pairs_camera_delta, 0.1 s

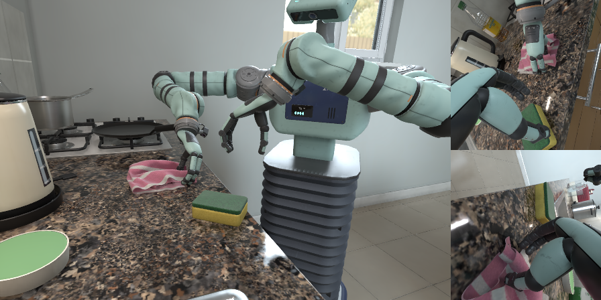R -102 69 660, -34 94 3, 51 21 -83, 39, tips 12 11 104, 18 63 105, 3 63 105. L 42 -5 552, -4 98 21, 97 8 -21, 52, tips 13 -7 105, 17 -71 105, 4 -72 105. Camera 266, 2 -96 -28

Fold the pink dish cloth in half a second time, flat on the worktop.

R: position x=-1 y=+1 z=+1 rotation rx=+0.0 ry=+0.0 rz=-0.1 grip=+1 thumb thumb_x=+3 thumb_y=+1 thumb_z=+1 index index_x=+0 index_y=+1 index_z=+0 middle middle_x=+0 middle_y=+0 middle_z=+0 | L: position x=+0 y=+0 z=+0 grip=-1 thumb thumb_x=+0 thumb_y=+0 thumb_z=+0 index index_x=+0 index_y=+0 index_z=+0 middle middle_x=+0 middle_y=+0 middle_z=+0
